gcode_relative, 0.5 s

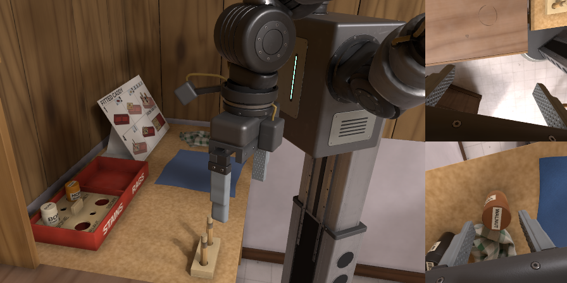R -82 -579 101, 0 0 -100, 53 84 0, 62. L 370 310 419, 0 0 -100, -81 -59 0, 110. Base. Camera 572 669 683, -36 -83 -42, -92 38 3

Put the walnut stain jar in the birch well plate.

T1 G91 G1 X-1.9 Y0.7 Z-26.8
